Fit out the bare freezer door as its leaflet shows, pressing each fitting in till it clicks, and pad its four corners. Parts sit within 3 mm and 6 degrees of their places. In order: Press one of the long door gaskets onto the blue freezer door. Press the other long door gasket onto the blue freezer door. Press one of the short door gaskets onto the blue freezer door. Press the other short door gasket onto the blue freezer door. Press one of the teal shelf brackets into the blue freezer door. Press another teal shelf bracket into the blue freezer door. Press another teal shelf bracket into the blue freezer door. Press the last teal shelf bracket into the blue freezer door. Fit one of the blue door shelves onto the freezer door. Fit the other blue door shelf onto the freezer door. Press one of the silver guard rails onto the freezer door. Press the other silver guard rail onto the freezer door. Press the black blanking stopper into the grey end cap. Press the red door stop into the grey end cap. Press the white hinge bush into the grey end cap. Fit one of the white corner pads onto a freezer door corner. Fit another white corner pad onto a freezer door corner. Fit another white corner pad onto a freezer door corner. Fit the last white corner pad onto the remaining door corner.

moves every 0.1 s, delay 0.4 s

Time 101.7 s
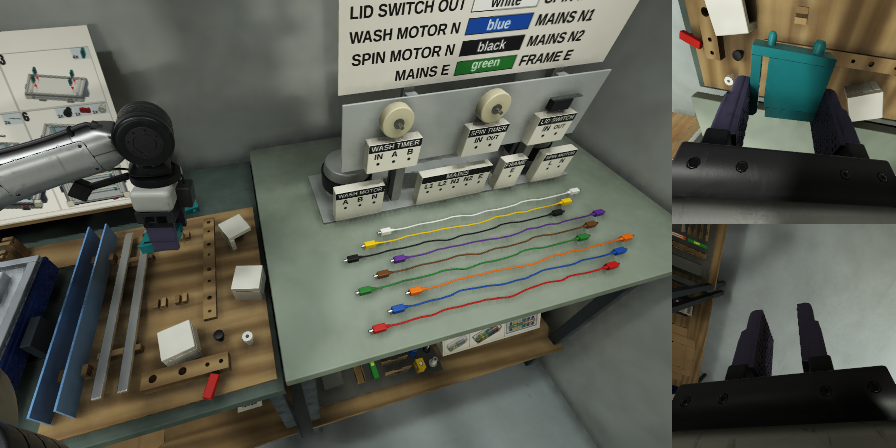C549 R584563201527592528572500431025e601556121 L429608338491597479482519596055e363571307 E544548

B455535545
B461533540
B470527532
R502499500 B480519522
B491509511
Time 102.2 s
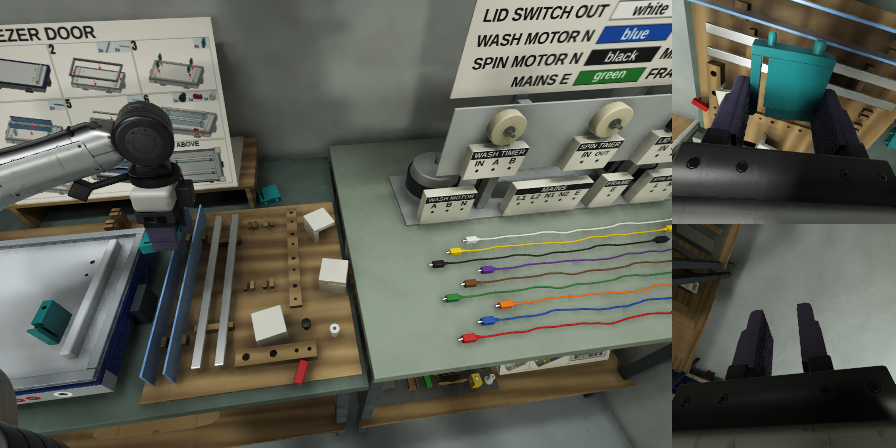C549 R584563201527592528572500431025e602556121 L429607338490597479482519596055e364571307 E544548

hold
hold
hold
hold
hold
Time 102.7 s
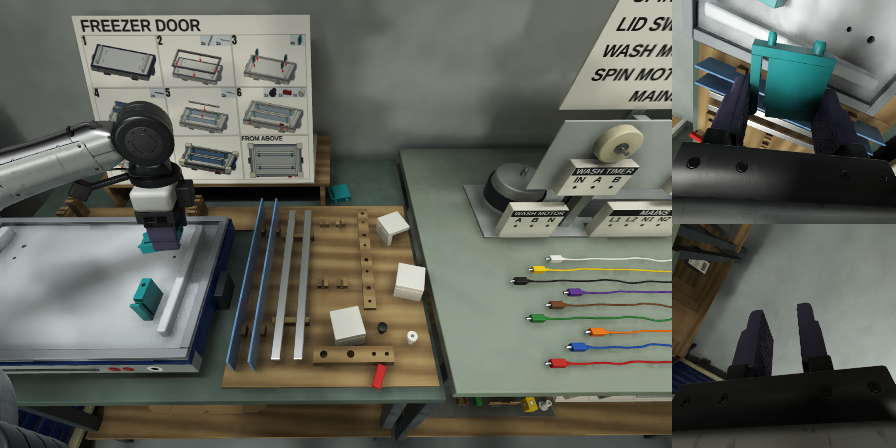C549 R584563201527592528572500431025e602556121 L429607338490597479482519596055e364571307 E544548

hold
hold
L499502502501500495500
L496504504503500490500
L494506506504500486500
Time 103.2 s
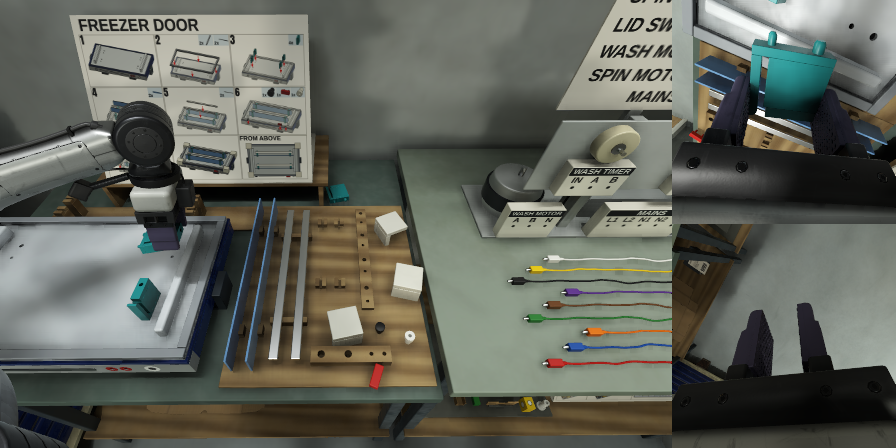C549 R584563201527592528572500431025e602556121 L429608338490597479482519596055e364571307 E544548

L494507506505500484500
L494507508505500483500
L493508508504500483500
L494507507504500483500
L495505506504500484500
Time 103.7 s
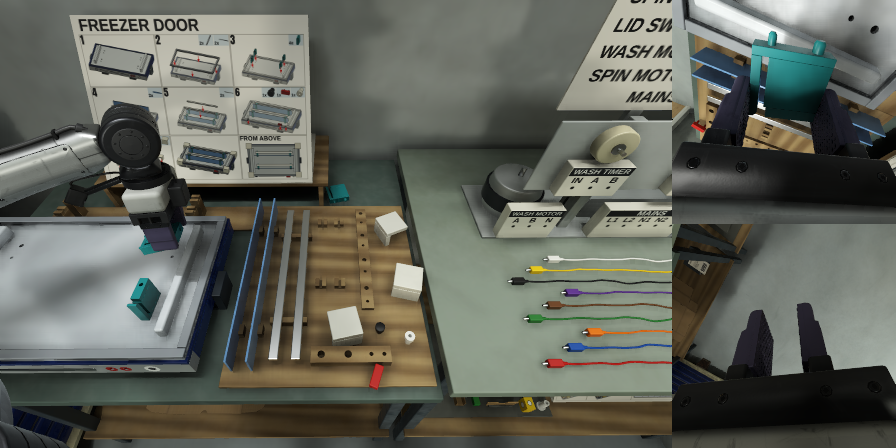C549 R584563201527592528572500431025e602556121 L428609340503598482484518597055e360571302 E544548

L496504505504500483500e491509480
L496504506504500482500e492513481
L495504506504500481500
L495504506504500481500
L494505506504500481500
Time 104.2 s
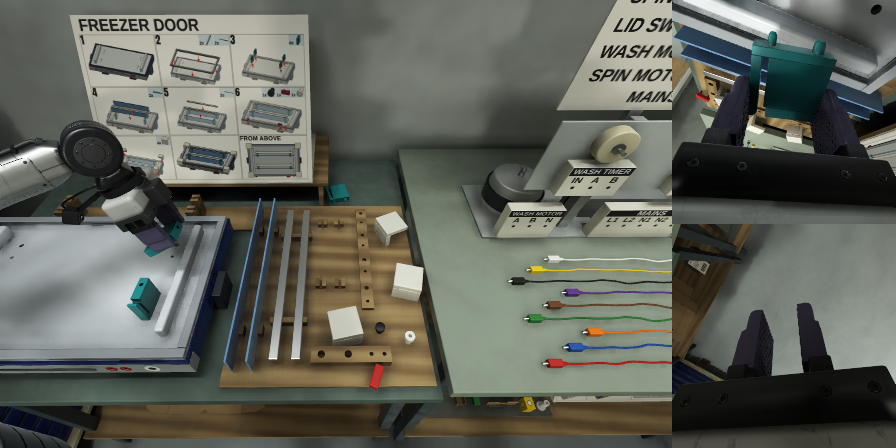C549 R584563201527592528572500431025e602556121 L425613344533594490490514598055e353573290 E544548

L494505507504500481500
L494504506504500481500
L494504506503500482500e499523488
L495504506503500483500
L495503505503500484500
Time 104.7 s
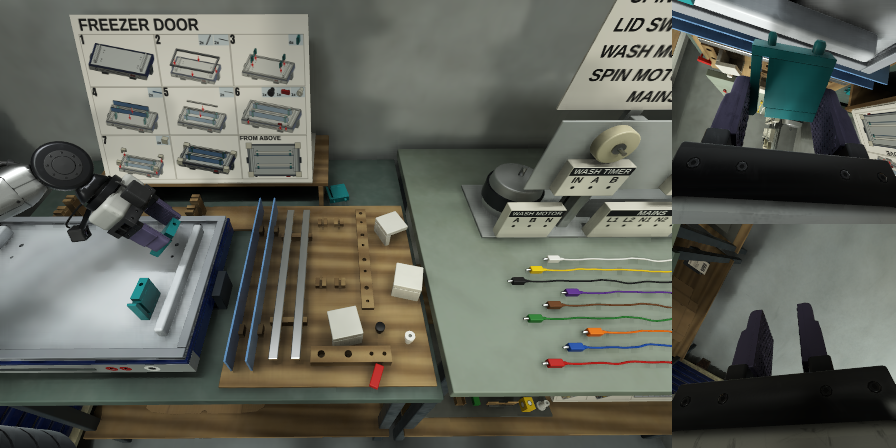C549 R584563201527592528572500431025e602556121 L422616347563577496494510599055e349579281 E544548

L493503506503500485500
L492504506502500484500
L492505506502500483500
L493505506502500483500
L494504505502500484500
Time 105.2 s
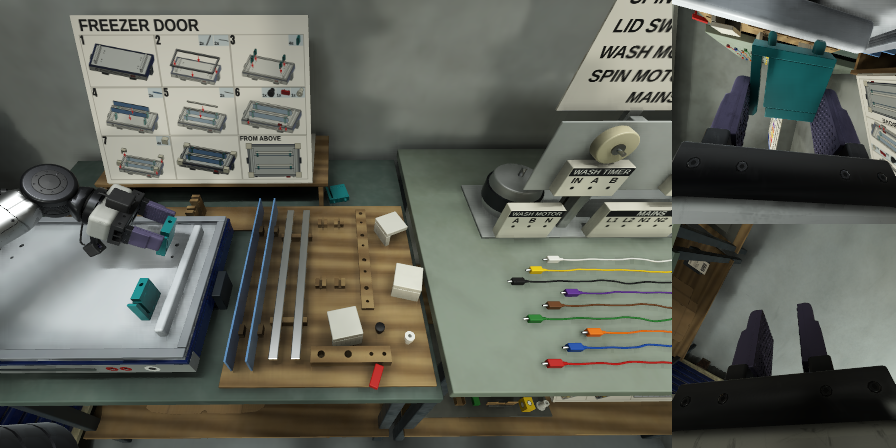C549 R584563201527592528572500431025e602556121 L419618350584555500497506600055e349591275 E544548

L496503503502501486500e508524499
L496508502501500491500e509524499
L496513503501500496500e509522499
L498510502e506514500
L500504501500500500500
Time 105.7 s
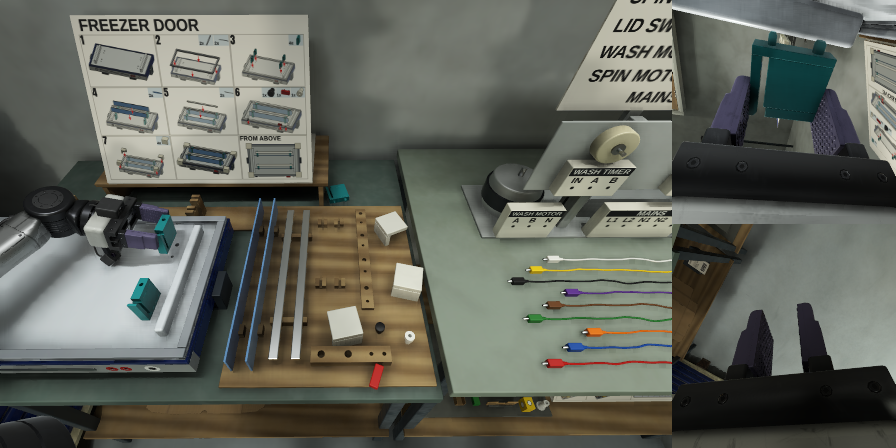C549 R584563201527592528572500431025e602556121 L415620353597524501498502600055e352602274 E544548

L500500500
hold
hold
L500502500
L499504500
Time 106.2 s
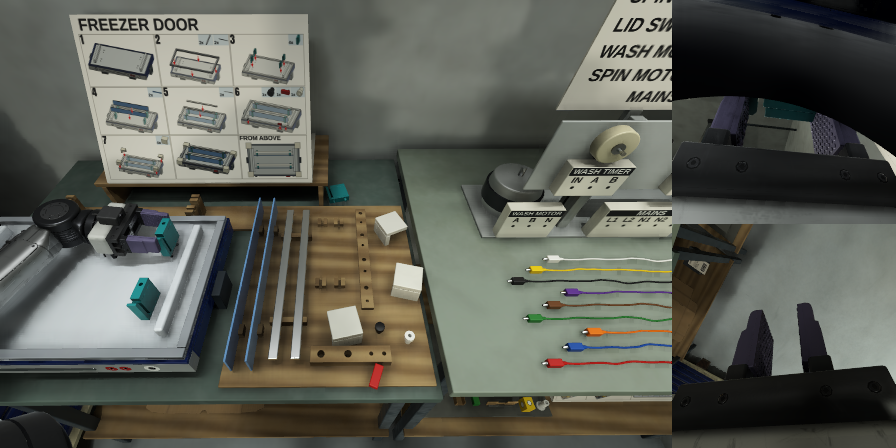C549 R584563201527592528572500431025e602556121 L414624354599516501499501600055e355611274 E544548

L499504500
L500503500
L501504500
L500505500
L500504500
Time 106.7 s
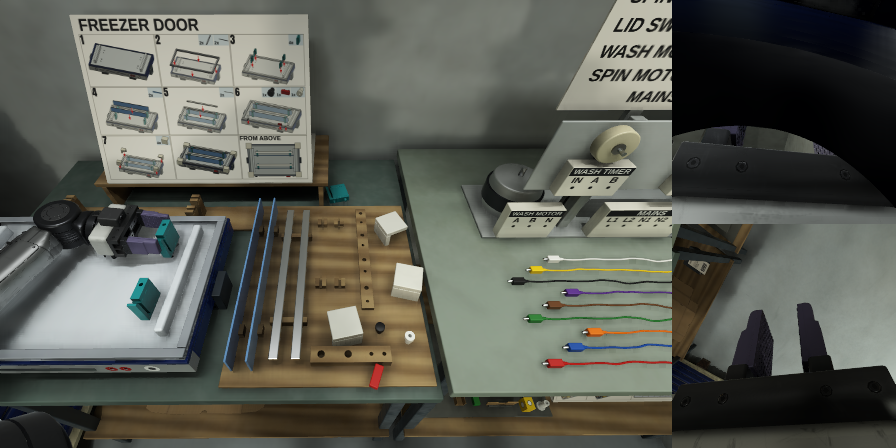C549 R584563201527592528572500431025e602556121 L414625354599516501499501600055e355611274 E544548

hold
hold
hold
L500503500500500501500
L500506500
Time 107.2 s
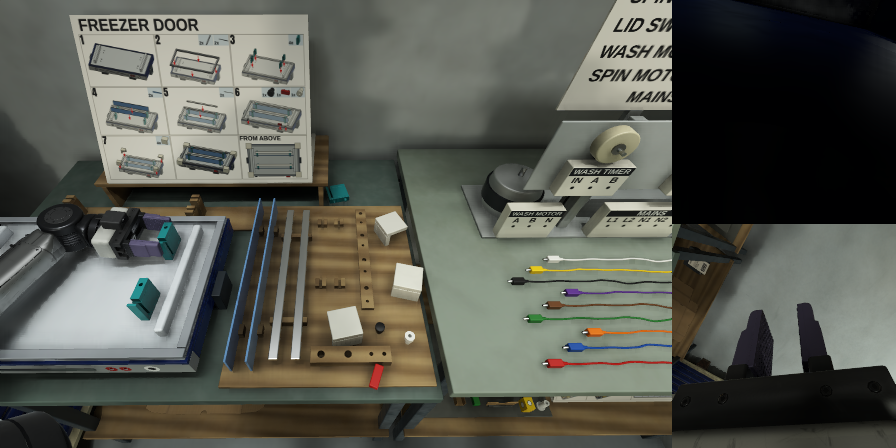C549 R584563201527592528572500431025e602556121 L414627354599516501499501600055e356612274 E544548

L500505500
hold
hold
L500502500
L500501500
L500500500
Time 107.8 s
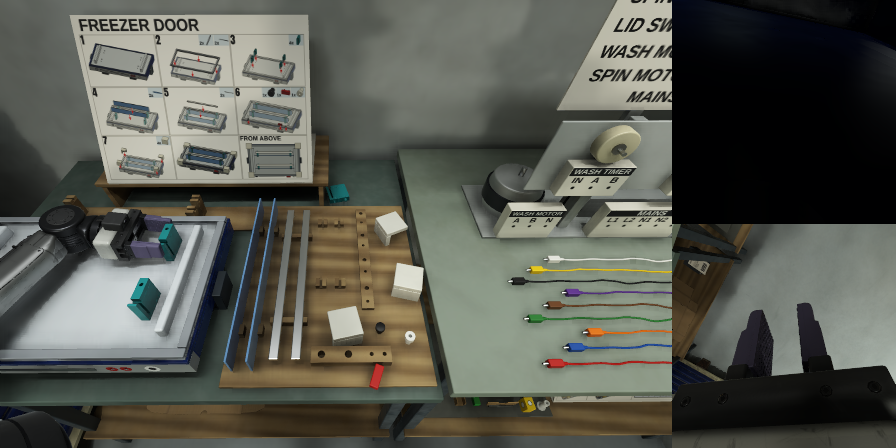C549 R584563201527592528572500431025e602556121 L414628354599516501499500600055e356612274 E544548

hold
hold
L500500500500500501514
L500500500500500501510
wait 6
L500490500
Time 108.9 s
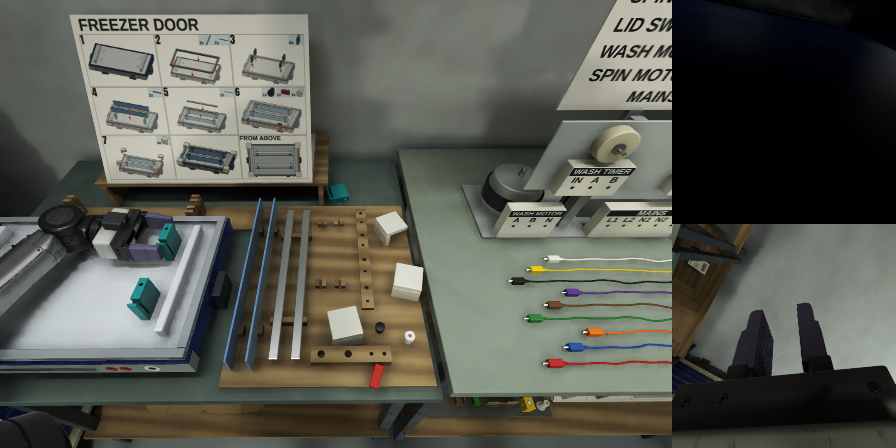C549 R584563201527592528572500431025e602556121 L414628354599517501499500600066e356612274 E544548

L500480499
L500476500
L500476500
L500474500
L500471500e498494501
L500468501
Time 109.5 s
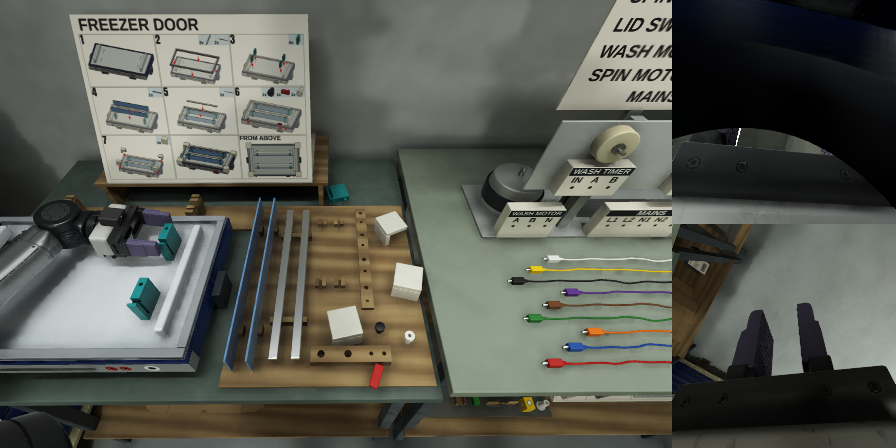C549 R584563201527592528572500431025e602556121 L414624354599517501499500600065e355610274 E544548

L500469501
L500480500
hold
hold
hold
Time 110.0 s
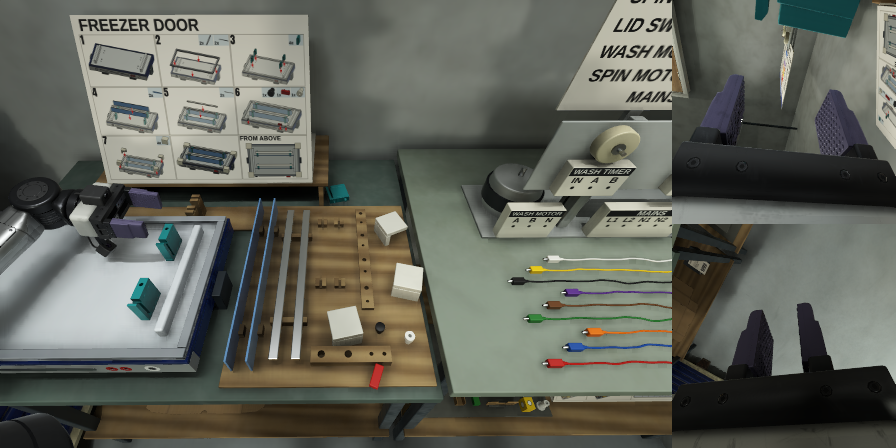C549 R584563201527592528572500431025e602556121 L414609354599517501498500600065e353606274 E544548

B501499499
B506494493
B515485483
B525474470
B534466460
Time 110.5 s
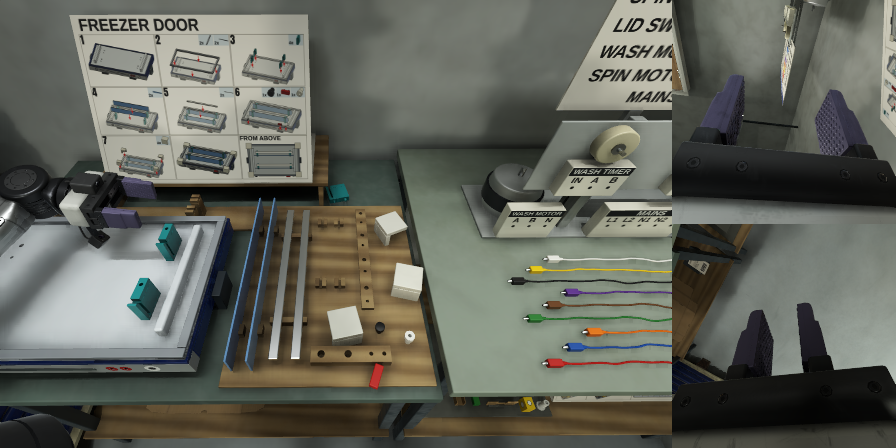C549 R584563201527592528572500431025e602556121 L414604354599517501499500600065e353604275 E544548

B541462454
B544461452
B544463453
B541470458
B533477467
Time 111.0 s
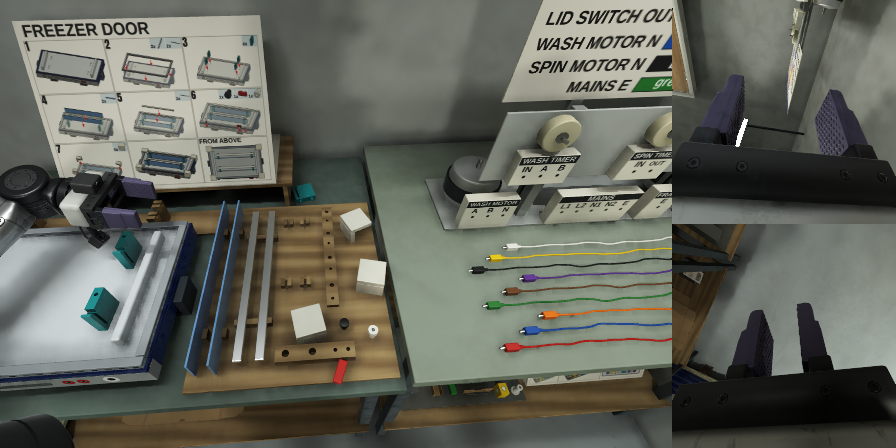C549 R584563201527592528572500431025e602556121 L414604354599517501499500600065e353604275 E544548

L496499501500500500500 B522485478
B510494490
hold
hold
hold
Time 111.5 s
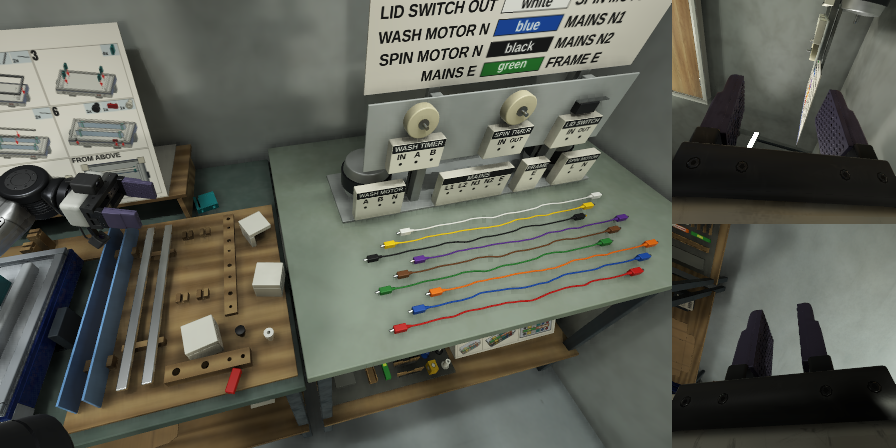C549 R584563201527592528572500431025e602556120 L414605354599517501499500600065e355604276 E544548

L502500500
hold
hold
hold
L500501505500499504507
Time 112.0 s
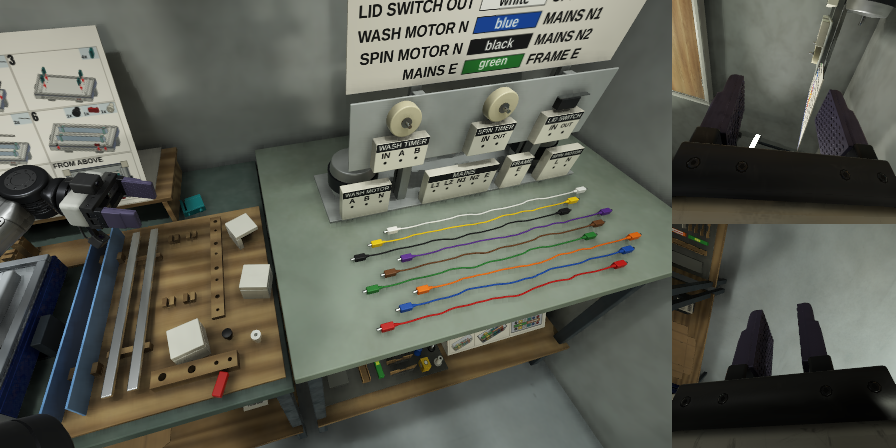C549 R584563201527592528572500431025e602556121 L413604354599517501499500600065e353604275 E544548

L500502510500498509500
L498502514500497513500
L497502517499496516500
L498503519499495517500
L498504521499495517500
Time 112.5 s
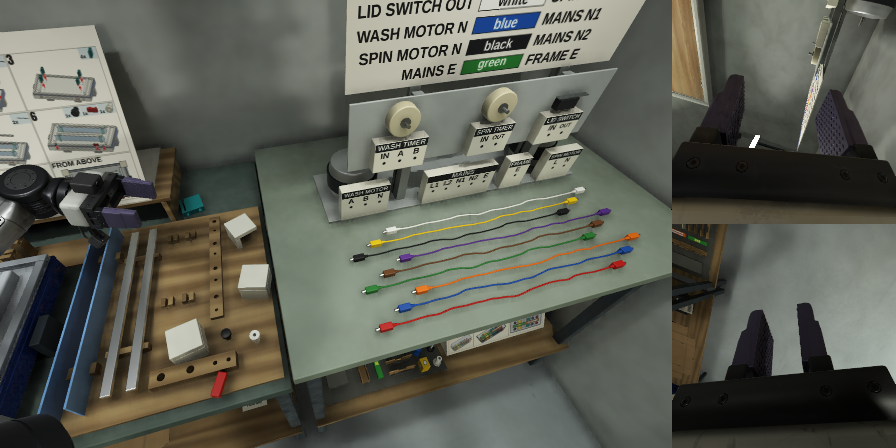C549 R584563201527592528572500431025e602556121 L414604354598517501499500600065e353603275 E544548

L497503522498495517500
L497502521498495517500
L497502517498496515500
L497503514498496514500
L497503513498496516500
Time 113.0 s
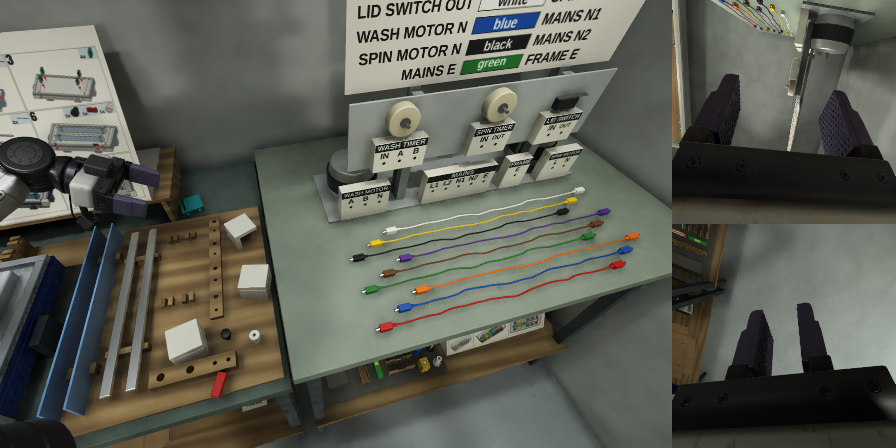C549 R584563201527592528572500431025e602556121 L412606364589546508491500600072e352592282 E544548

L497502513497495517500
L497502514497495517500e508490517
L496502515497495518500
L496502516496495518500
L496502516495496517500
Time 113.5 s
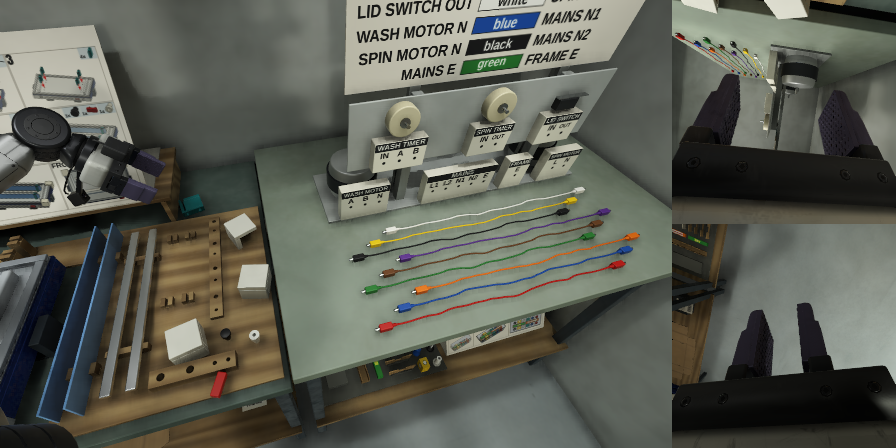C549 R584563201527592528572500431025e602556121 L411607373571570512483500599072e354582291 E544548

L496502517495496517500
L495503516495495518500
L496503515495495518500
L496504514495495517500
L496504514495496516500
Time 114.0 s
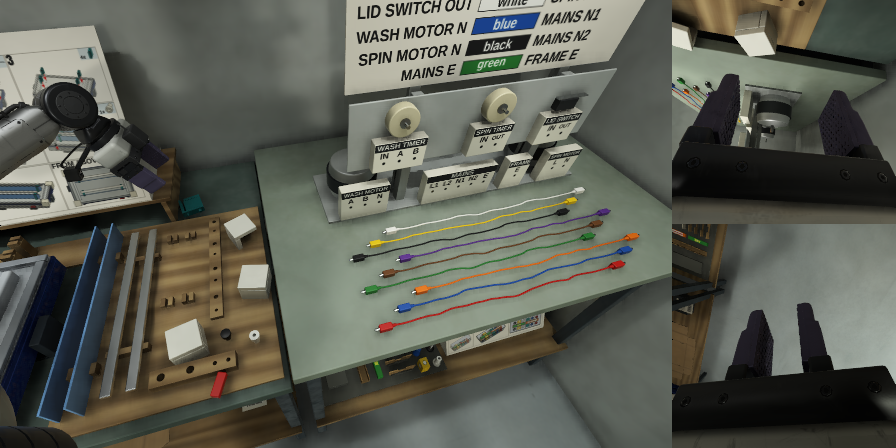C549 R584563201527592528572500431025e602556121 L409608381544589511474500597072e359576301 E544548

L496505513495496516500
L497506512495496514500
L497508512495497512500
L496512514495497512500
L496517517494496514500
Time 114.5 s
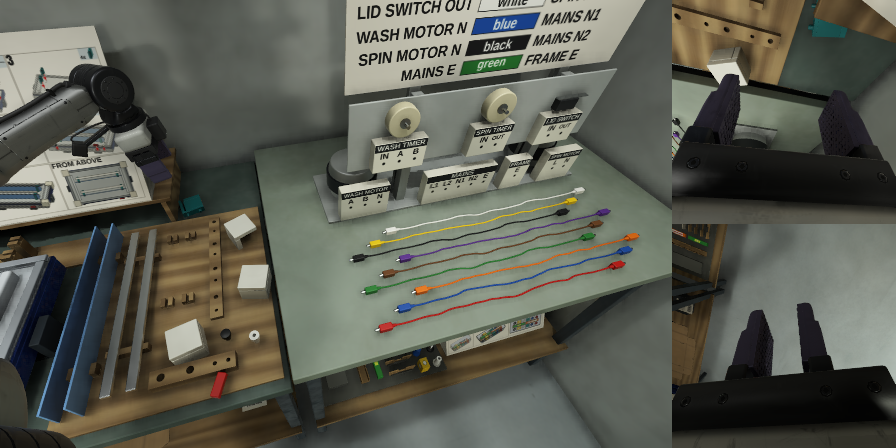C549 R584563201527592528572500431025e602556121 L406610390513599505466500594072e369573313 E544548

L497522518493495515500
L498525517493496516500
L496526514493496516500
L496523512494496514500
L497519509495497511500
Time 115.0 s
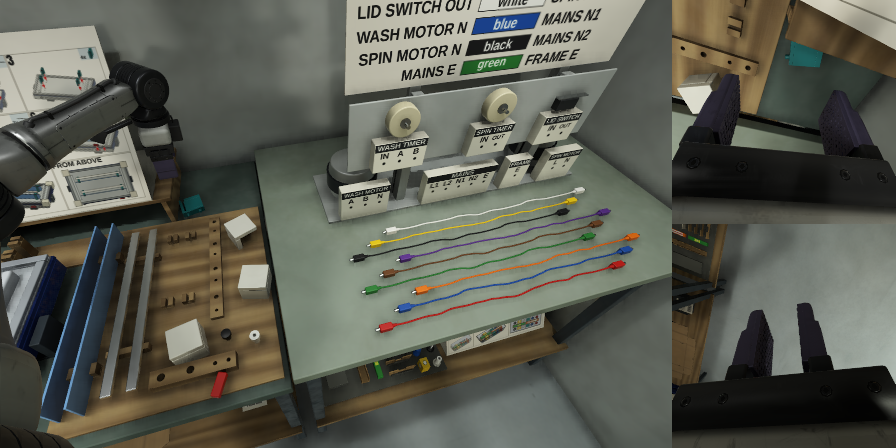C549 R584563201527592528572500431025e602556121 L404616397488599494459500591072e381572324 E544548

L498517507496498508500
L498518505498499505500
L499520504
L500513502
L500504501
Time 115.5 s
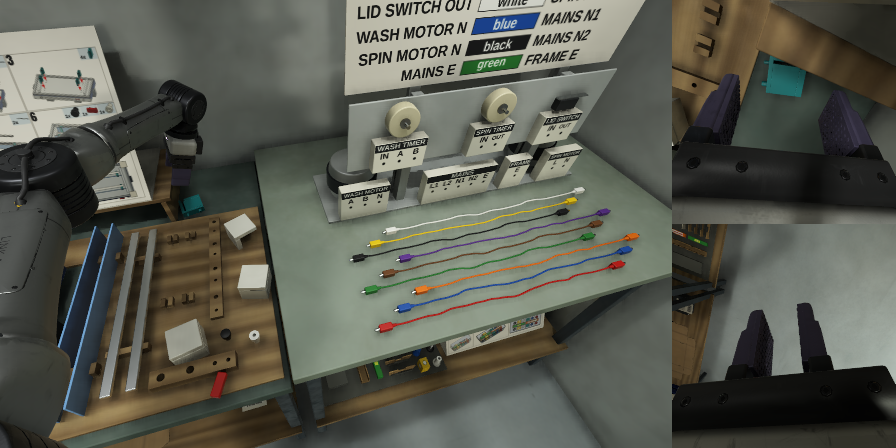C549 R584563201527592528572500431025e602556121 L403628404464591481452500588072e400576335 E544548

hold
hold
L500510500
L500520500
L500524499
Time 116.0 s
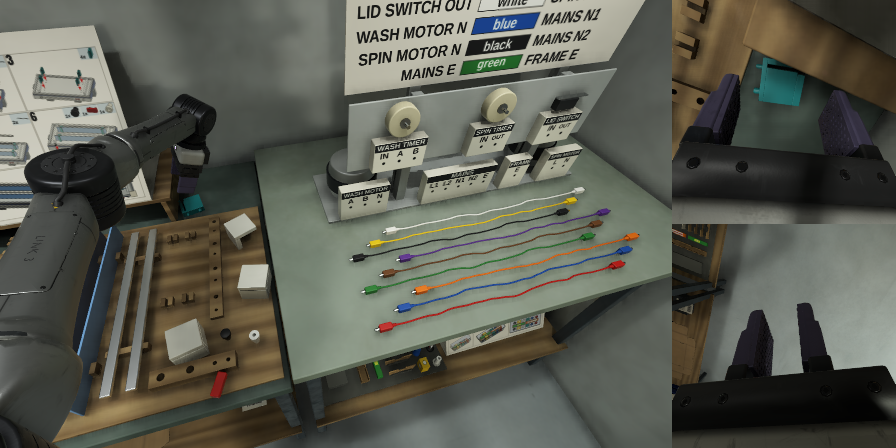C549 R584563201527592528572500431025e602556121 L403635406460589478451500587072e407580338 E544548

L499524499
L499523500
L501521500
L501518500
L500515500
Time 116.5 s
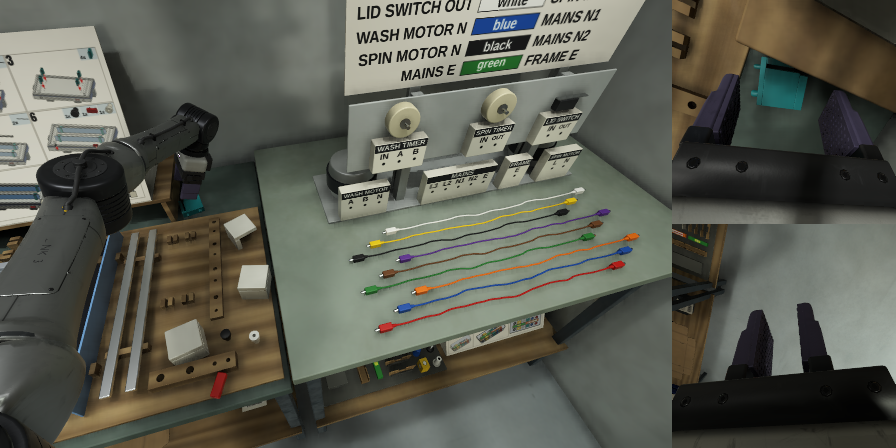C549 R584563201527592528572500431025e602556121 L402642406460589479451500587072e409583338 E544548

L500512500
L500510500
L500506500
hold
hold
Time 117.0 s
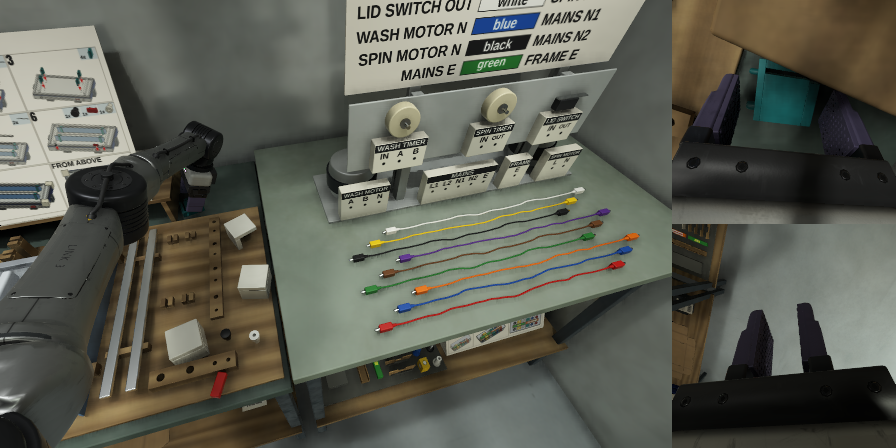C549 R584563201527592528572500431025e602556121 L402652406461589479451500587072e414589338 E544548

L500500500500500500460
L500500500500500500460
L500500500500500500460
hold
L500500500500500500460
L500500500500500500490
